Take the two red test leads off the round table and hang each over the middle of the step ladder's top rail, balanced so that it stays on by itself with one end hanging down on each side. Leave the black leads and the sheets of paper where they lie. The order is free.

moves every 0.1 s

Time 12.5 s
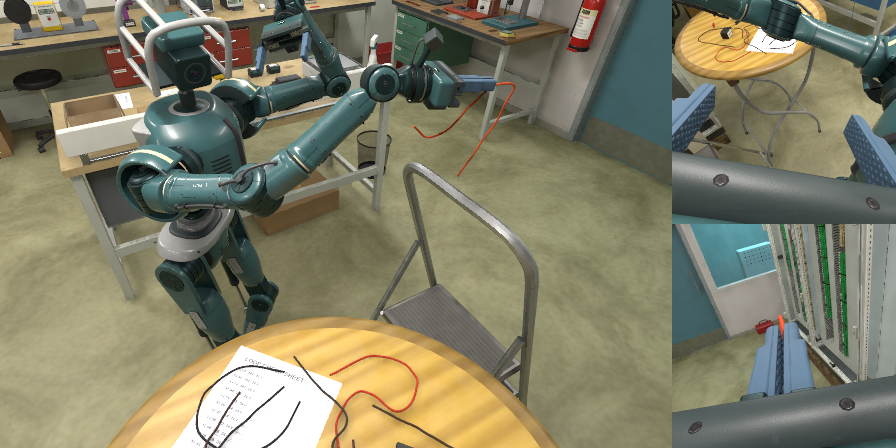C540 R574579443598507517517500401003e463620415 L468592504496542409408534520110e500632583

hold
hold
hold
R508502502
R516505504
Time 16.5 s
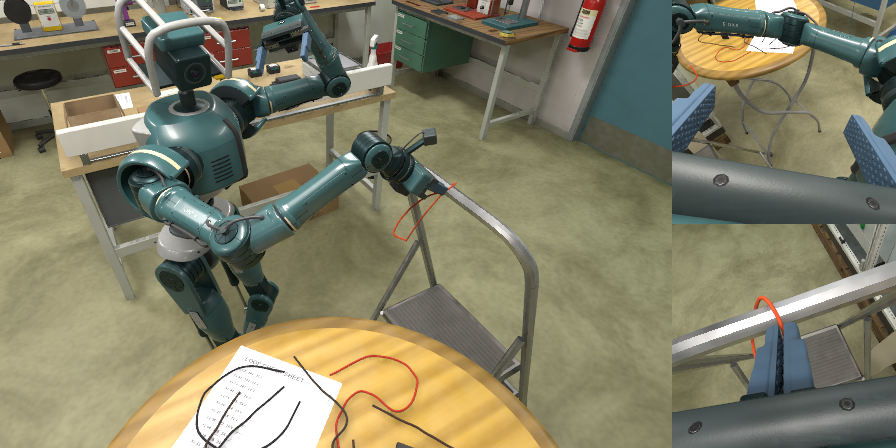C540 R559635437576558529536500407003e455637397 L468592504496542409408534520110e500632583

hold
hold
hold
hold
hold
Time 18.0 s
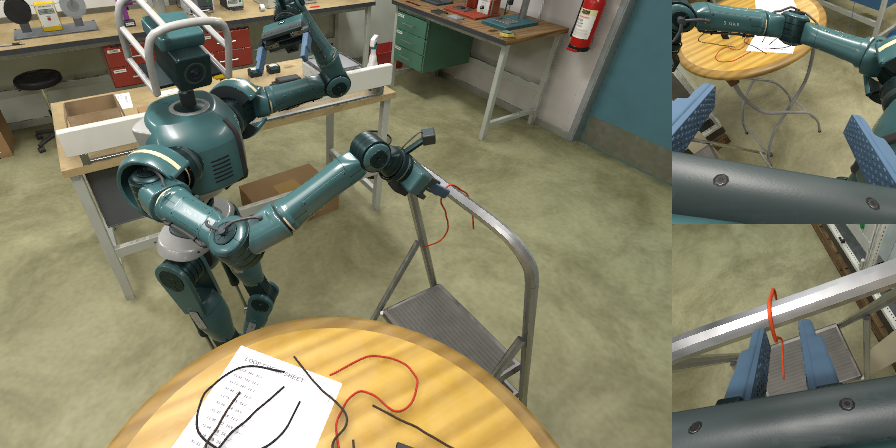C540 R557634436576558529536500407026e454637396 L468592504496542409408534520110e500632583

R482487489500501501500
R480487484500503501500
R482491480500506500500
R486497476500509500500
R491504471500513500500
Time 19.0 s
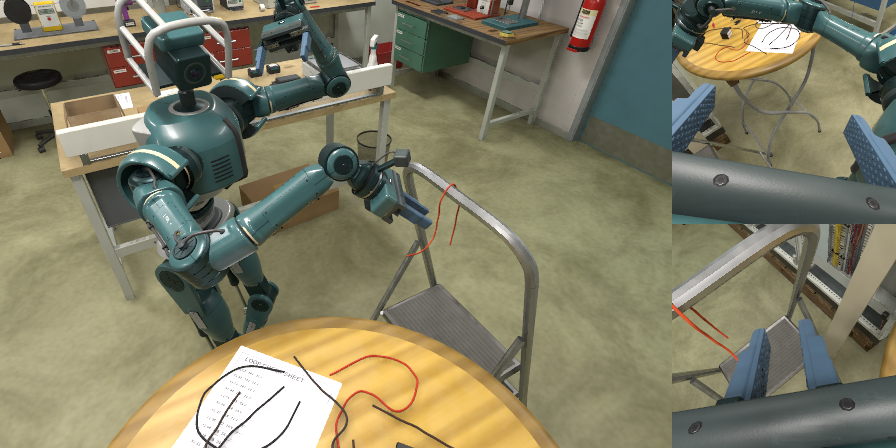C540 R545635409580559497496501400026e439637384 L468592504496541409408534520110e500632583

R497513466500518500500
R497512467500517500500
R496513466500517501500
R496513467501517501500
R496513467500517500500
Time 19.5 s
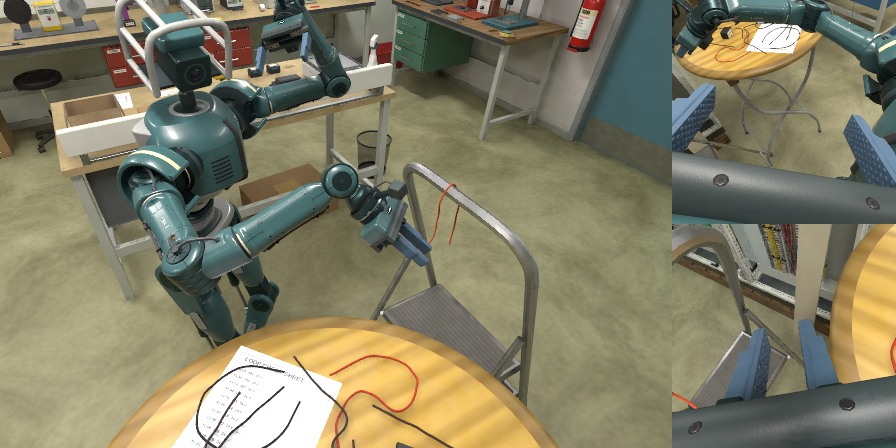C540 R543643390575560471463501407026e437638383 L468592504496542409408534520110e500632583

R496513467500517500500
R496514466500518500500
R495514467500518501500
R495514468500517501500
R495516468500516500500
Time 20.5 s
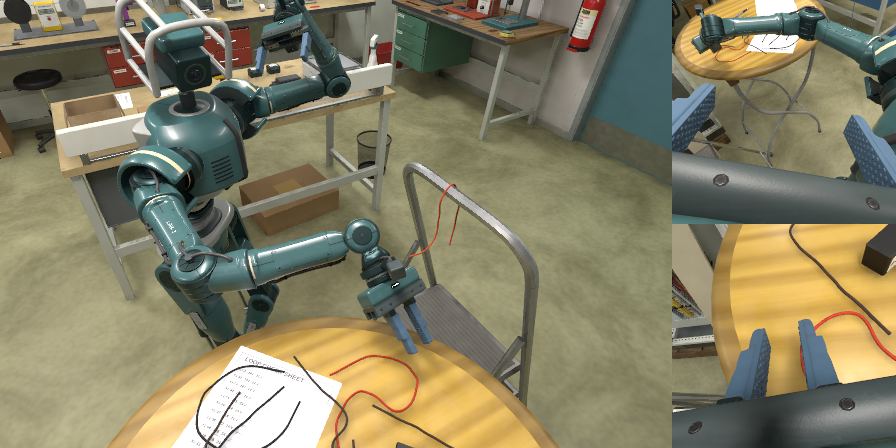C540 R537664355545561435418501443026e439645384 L468592504496542409408534520110e500632583

R498527488500505500500
R499521494
R500514498
hold
R499502500
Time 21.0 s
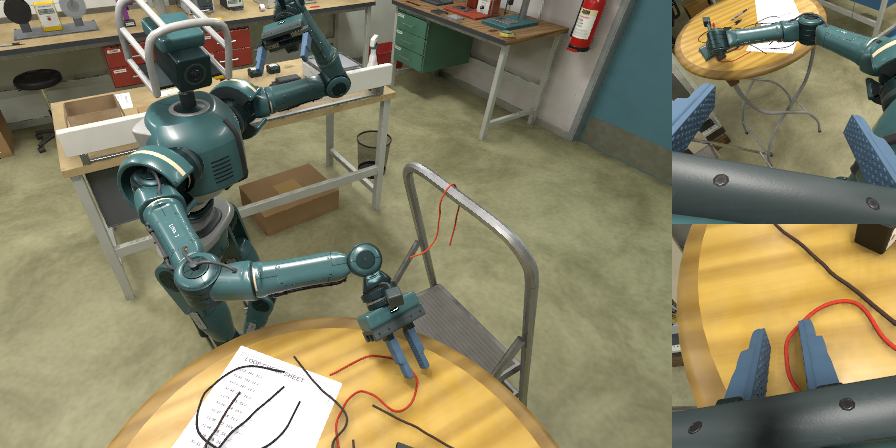C540 R537675351542561433415501447026e439649384 L468592504496542409408534520110e500632583

hold
R500500500
hold
R500501502
R499502504
R498503505
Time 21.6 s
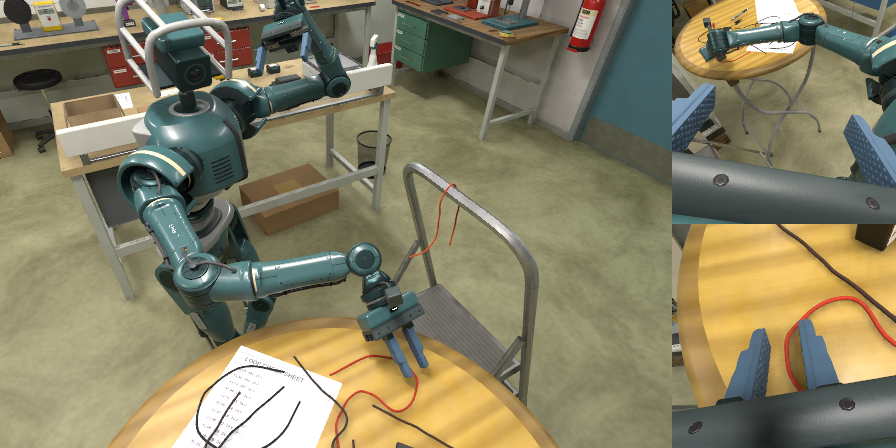C540 R536675352542561433415501447026e439650384 L468592504496542409408534520110e500632583

R499504503
R500505501
R500506500
R500506500
R500506500e501498500
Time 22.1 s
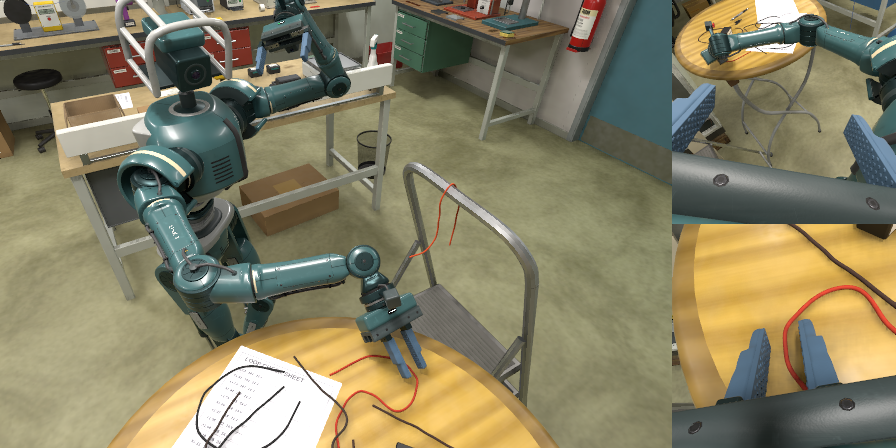C540 R536678353542561433415501447026e438651384 L468592504496542409408534520110e500632583

R500505500
R500505500
R500500500
hold
hold
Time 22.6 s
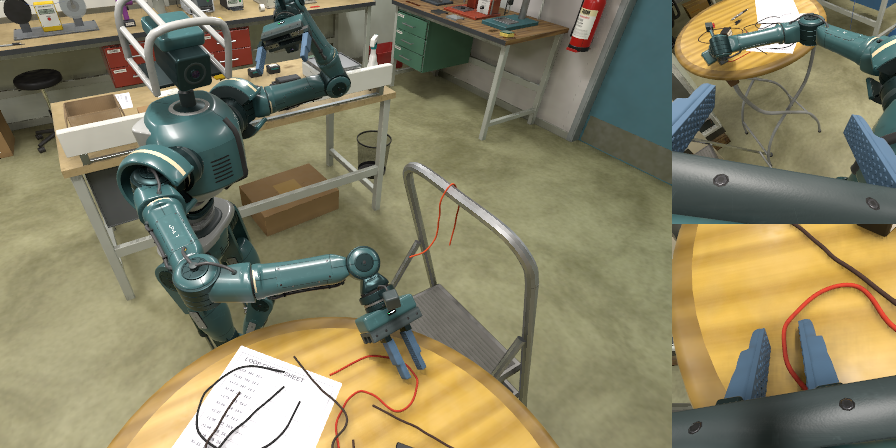C540 R536678353542561433415500447026e438650384 L468592504496542409408534520110e500632583

hold
hold
hold
R500500500500500500474
hold
hold
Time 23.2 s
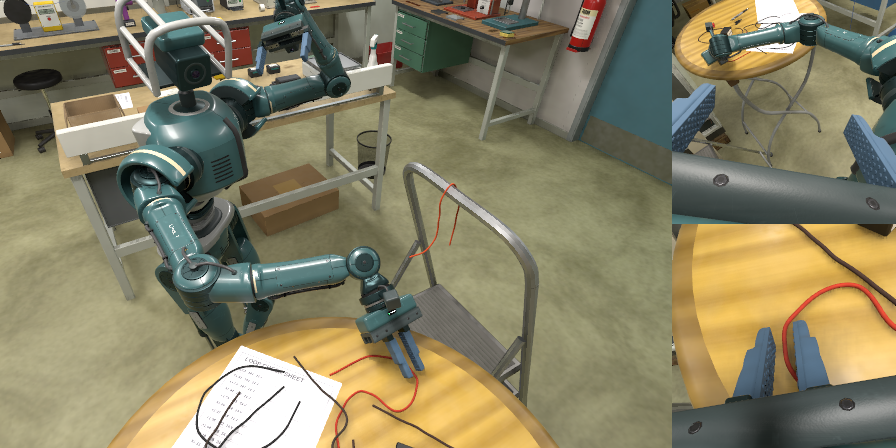C540 R536678353542561433415501447013e438650384 L468592504496542409408534520110e500632583

hold
hold
hold
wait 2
R501499506
R501497512500501501500
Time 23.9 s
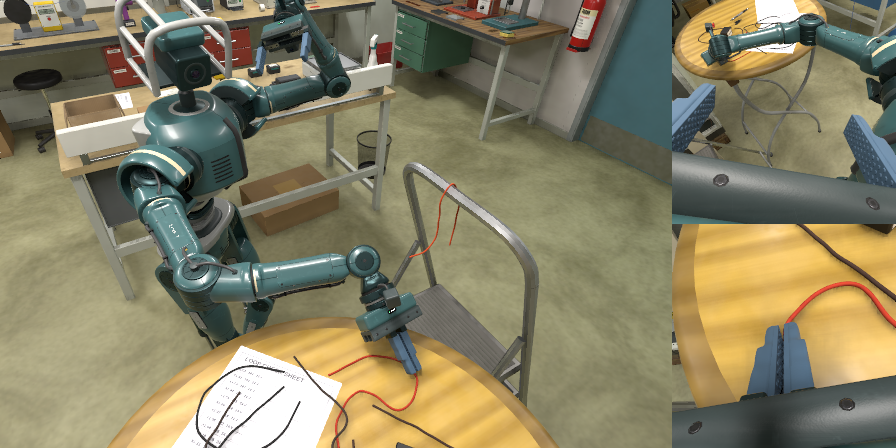C540 R536678355542561433415500447003e438650384 L468592504496542409408534520110e500632583

R501495519
R501494524
R502495529
R502496530
R501495530
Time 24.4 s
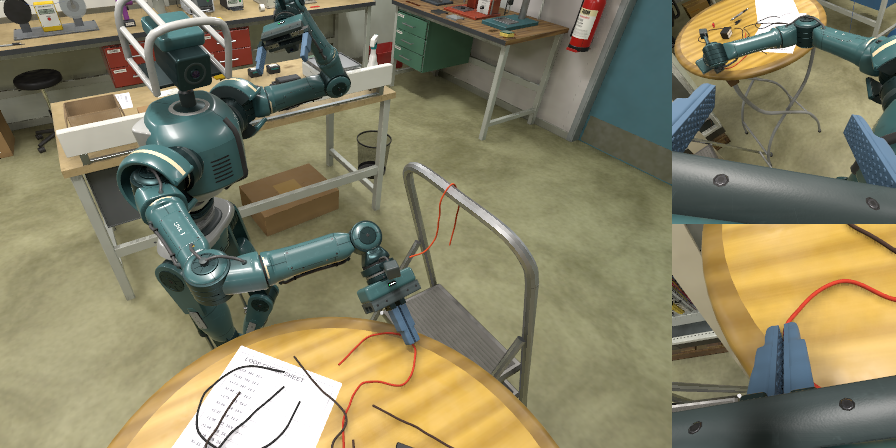C540 R537675369541561433415500447003e442649386 L468592504496542409408534520110e500632583

R501492529500499500500
R502485525499497499500
R503476522499495498500
R503466517499493497500
R503456513499491497500
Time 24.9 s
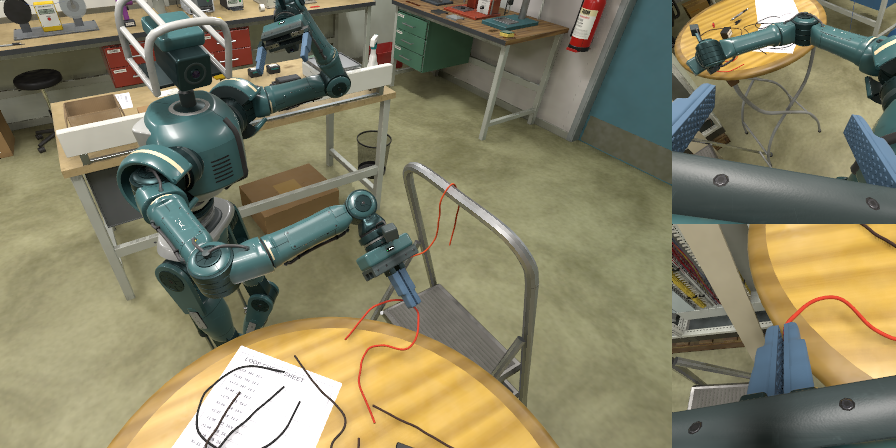C540 R539662382549559436420502440003e445646388 L468592504496542409408534520110e500632583

R504450511498489496500
R505447511498488495500
R505446511498488495500e497479499
R506447512498487495500e496479499
R508448515497486495500
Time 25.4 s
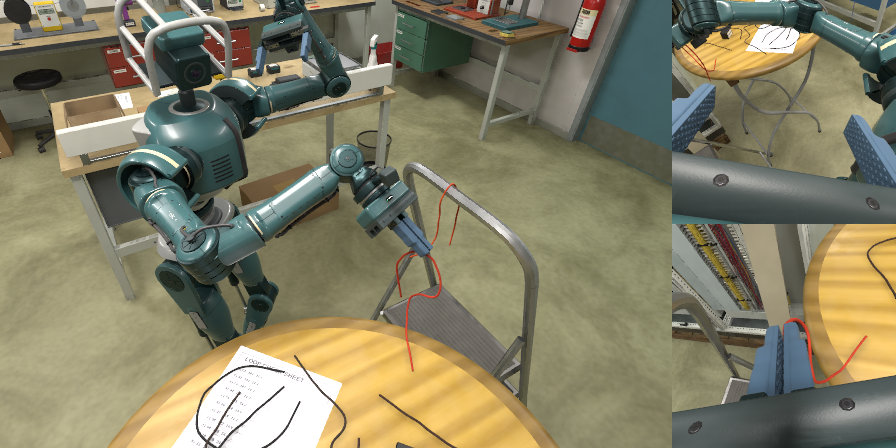C540 R542633388568551448437505423003e443635387 L468592504496542409408534520110e500632583

R509448517497486495500
R509448518498485494500 L500500500
R509448519498484494500
R509448519497485494500
R509448519497485494500
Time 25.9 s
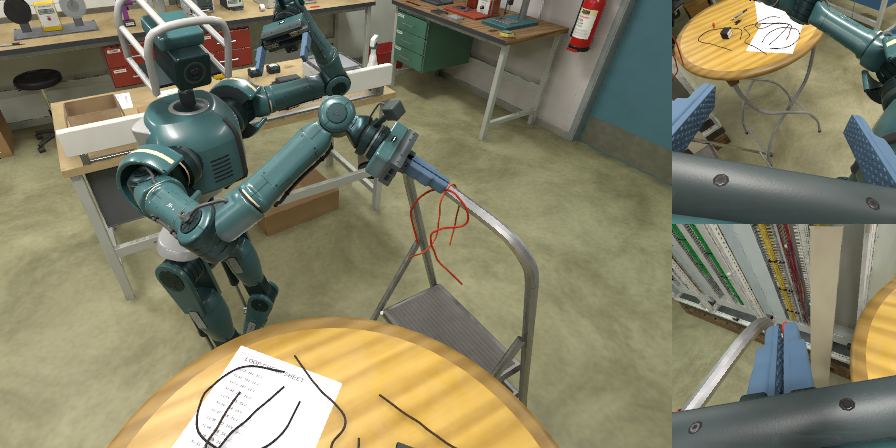C540 R548603398586541468462506408003e445626390 L468592504496542409408534520110e500632583

R509449519497485494500
R509450521497485494500
R510454524497485494500
R511461526498486494500
R514472531498486494500
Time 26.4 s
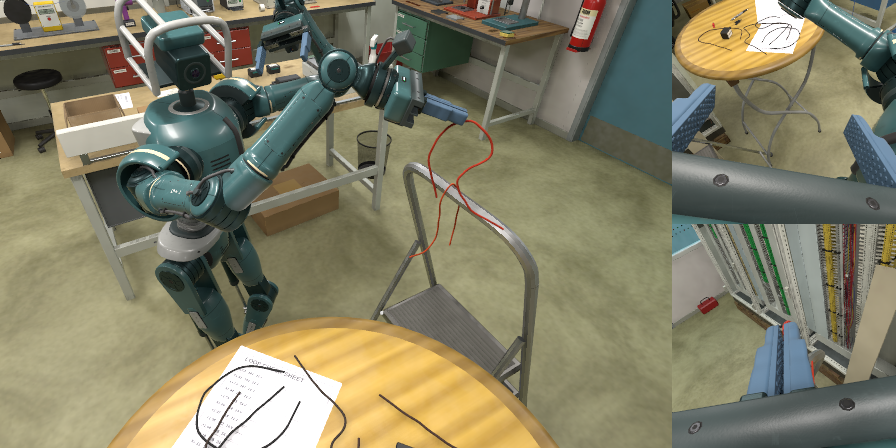C540 R554578411595529493491504401003e450616399 L468592504496542409408534520110e500632583

R517482537497486494500
R519492539498488495500
R519497538498489496500
R516499532498491496500
R511500523499494497500
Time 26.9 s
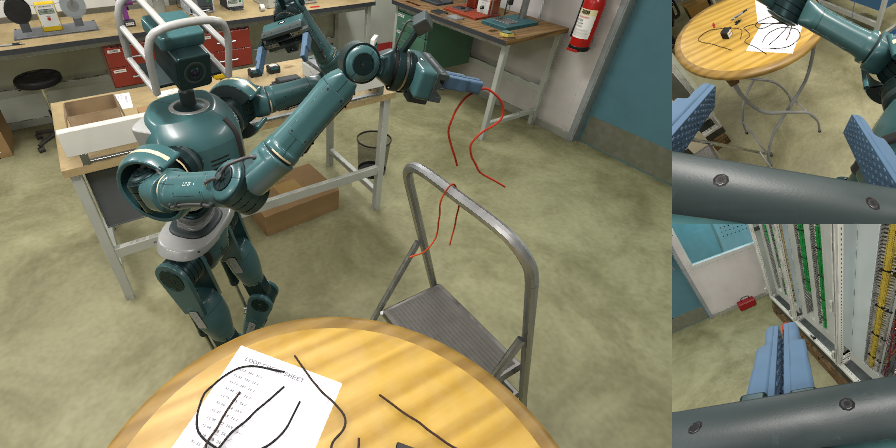C540 R564575431597522511512500401003e457614409 L468592504496542409408534520110e500632583

R505500512500496499500
R501500503
hold
hold
hold
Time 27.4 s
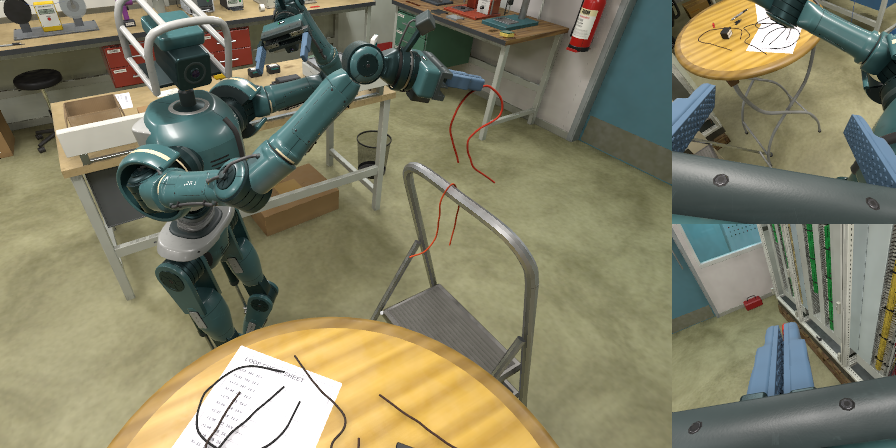C540 R564575432597521514514500401003e458614411 L468592504496542409408534520110e500632583

hold
hold
hold
hold
hold
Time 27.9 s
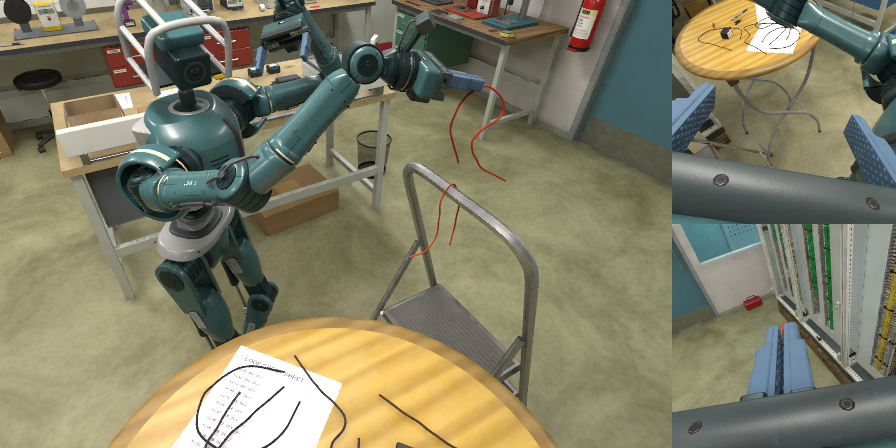C540 R564575432597521514514500401003e458614411 L468592504496542409408534520110e500632583

hold
hold
hold
hold
hold
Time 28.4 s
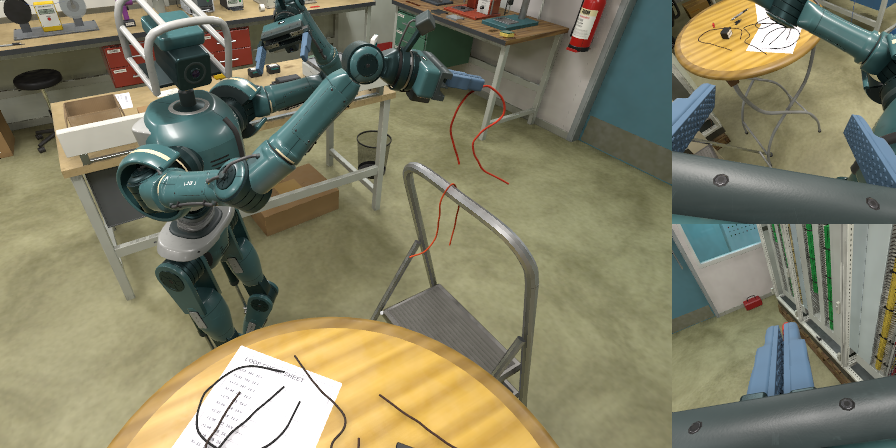C540 R564575432597521514514500401003e458614411 L468592504496542409408534520110e500632583

hold
hold
hold
hold
hold
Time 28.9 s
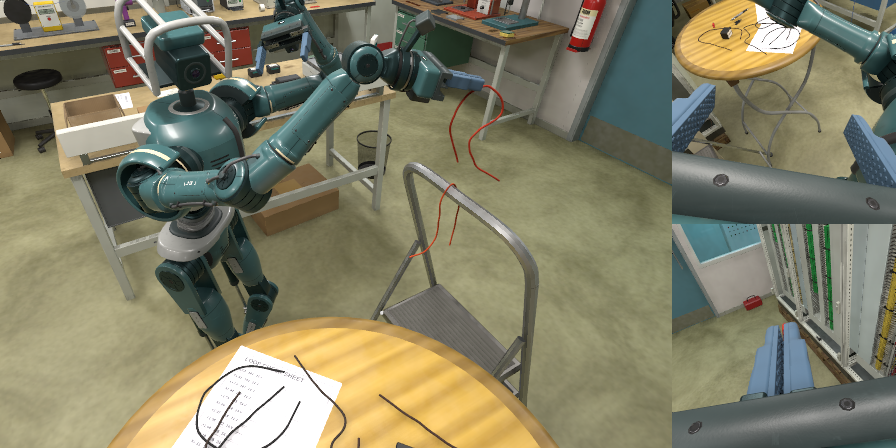C540 R564575432597521514514500401003e458614411 L468592504496542409408534520110e500632583

hold
hold
hold
hold
hold
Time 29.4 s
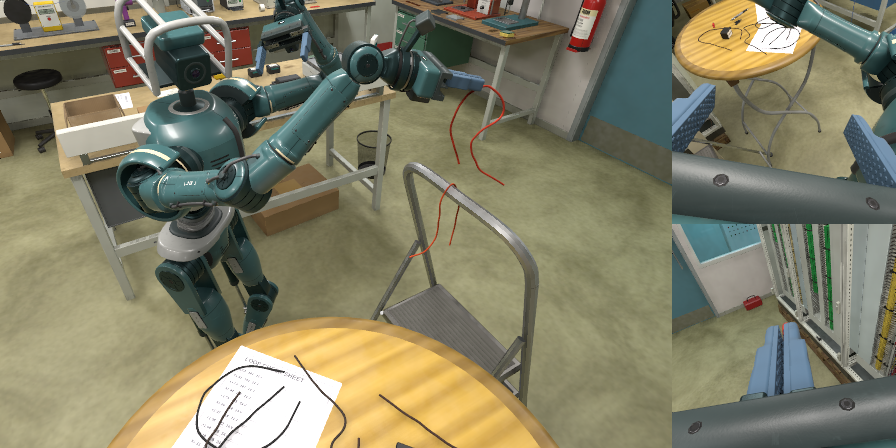C540 R564575432597521514514500401003e458614411 L468592504496542409408534520110e500632583

R500509500
R500520500
R499531499500500502500
R498537499499500504500
R498540499498499506500
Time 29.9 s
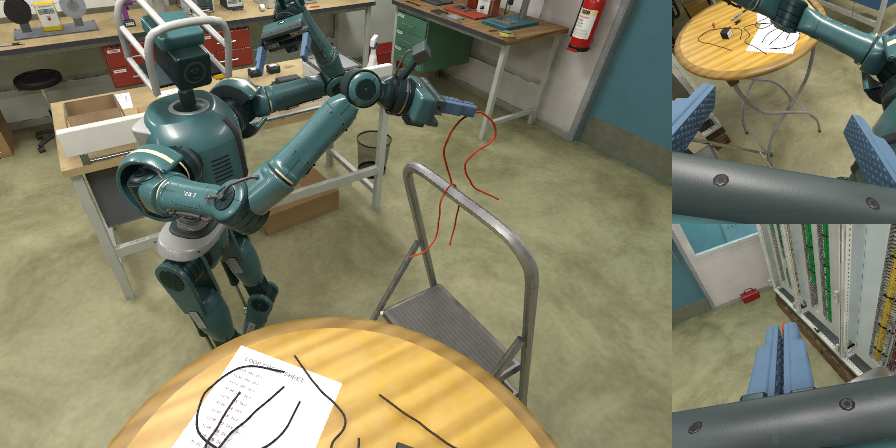C540 R564590432596525513514500401003e457622404 L468592504496542409408534520110e500632583

R498541499498497508500
R500541498498496509500
R502540497498495509500
R504538496498495509500
R504537496498495510500
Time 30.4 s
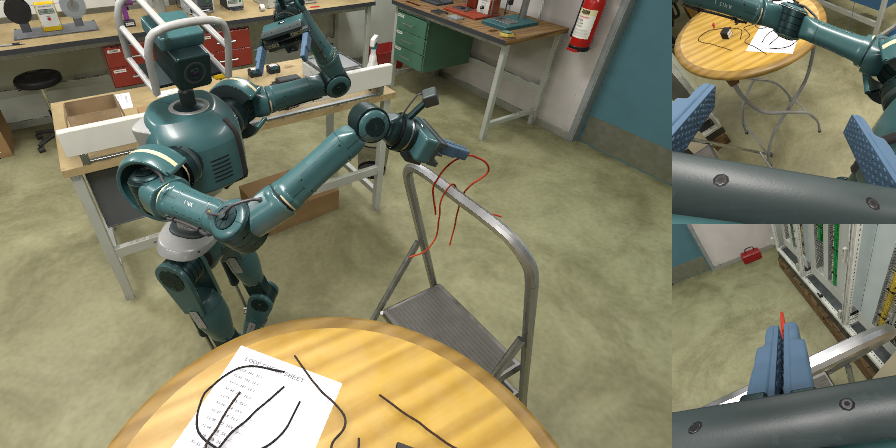C540 R564612431589541520522499402003e456630400 L468592504496542409408534520110e500632583

R503537497497495510500
R503537497497495509500
R503537497498495509500
R504534497498495508500
R503528497498496506500
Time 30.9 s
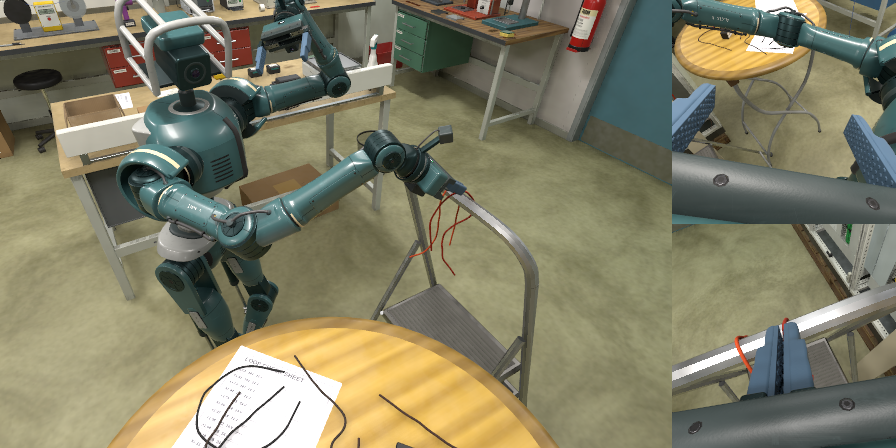C540 R566631429579556526532499405003e458635401 L468592504496542409408534520110e500632583

R501521498498497505500
R500511499499498503500
hold
hold
hold
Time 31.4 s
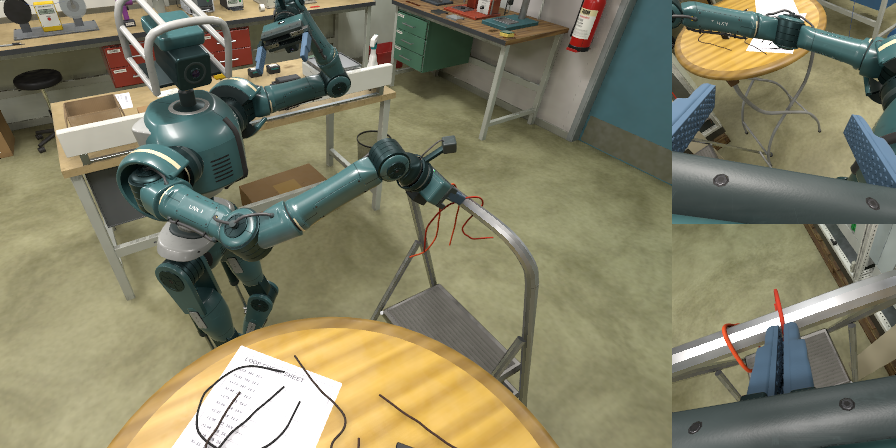C540 R566635429576559527534500406003e458637402 L468592504496542409408534520110e500632583

hold
hold
hold
hold
hold
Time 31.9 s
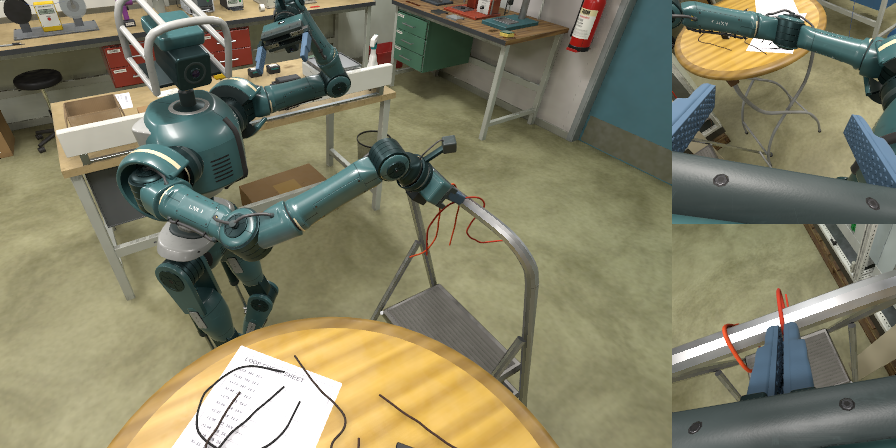C540 R566635429576559527534500406003e458637402 L468592504496542409408534520110e500632583

hold
hold
hold
hold
hold
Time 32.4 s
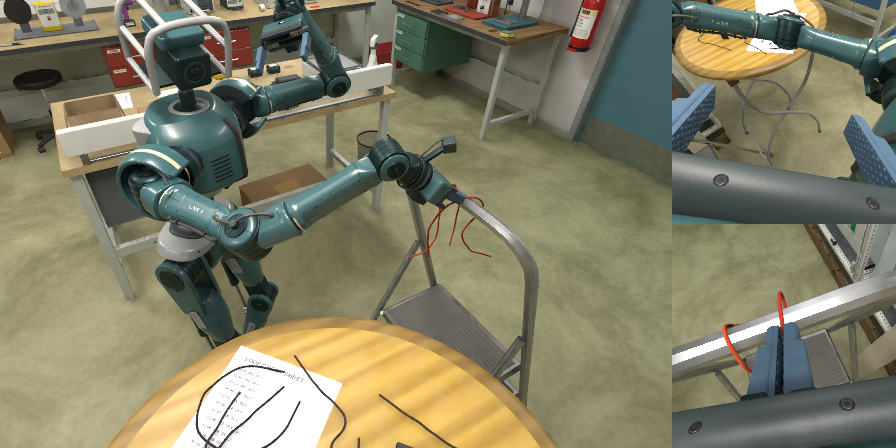C540 R566635429576559527534500406003e458637402 L468592504496542409408534520110e500632583

hold
hold
hold
hold
hold
